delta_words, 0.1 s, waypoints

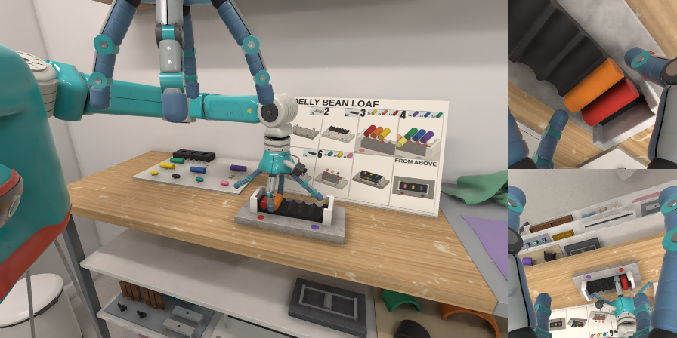R -61 21 239, 0 100 0, -15 0 99, 126, tips 0 -73 123, 72 0 123, 0 72 123, -72 0 123. L 51 296 555, 0 100 0, -33 0 -94, 73, tips 0 43 123, 103 0 101, 0 -43 123, -104 0 100. Base. Camera 348, 0 37 93, 100 1 0

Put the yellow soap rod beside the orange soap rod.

R right 0 L up 30 tipaway 0 close 1t500500500i500500500m500500500r498500498 B500500500
